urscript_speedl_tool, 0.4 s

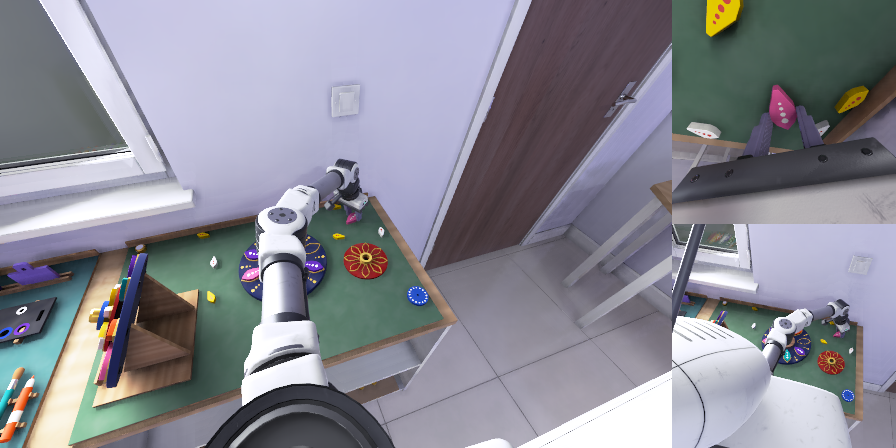R 66 658 705, 16 97 19, -77 0 64, 35. Base. Camera 1438, 0 71 71, 100 0 0

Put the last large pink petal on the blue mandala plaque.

speedl(in_tool([0.107, 0.007, -0.142, 0.05, 0.00, 0.21]), a=5)
rq_move(198)
set_base([0.000, 0.000, 0.000])
